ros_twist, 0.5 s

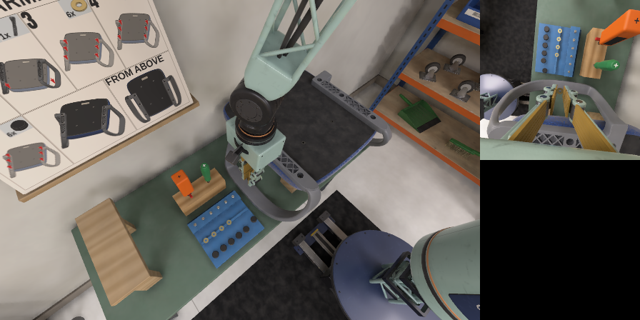R 332 -630 211, 2 -1 -100, -1 -100 1, 17. Base. Camera 544 -409 841, -31 -39 -87, -78 63 -1

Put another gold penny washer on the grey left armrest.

twist: {linear: {x: -0.165, y: -0.056, z: 0.114}, angular: {x: 0.00, y: 0.00, z: 0.00}}
gripper: {position: 0.012}
cmd_vel: {linear: {x: 0.000, y: 0.000}, angular: {z: 0.000}}
